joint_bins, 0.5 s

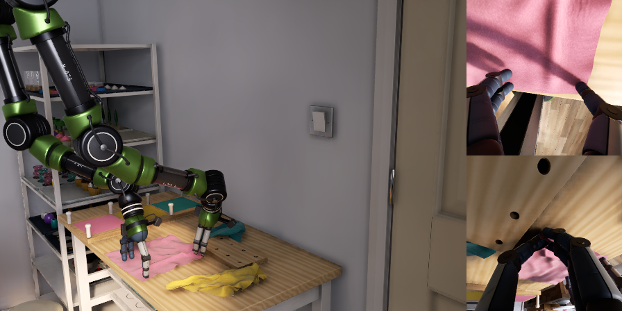R joints 7 11 58 44 -60 117, 499 -188 807, -21 18 -96, -74 -67 4, 0, tips 0 -6 147, 12 5 147, -12 5 148. L joints -54 6 66 -152 47 -51, 309 -140 801, 0 10 -99, -1 -99 -10, 100, tips 0 60 145, 12 -58 147, -12 -58 147. Torso joints 802. Base. Camera -204 -1303 1383, 59 78 -21, 80 -60 -3

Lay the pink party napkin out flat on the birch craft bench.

128 128 128 128 128 128 41 128 113 130 128 140 130 128 143 129 128 128 128 128 128 129 207 128 127 129 128 128 128 128 128 128 128 128 128 128
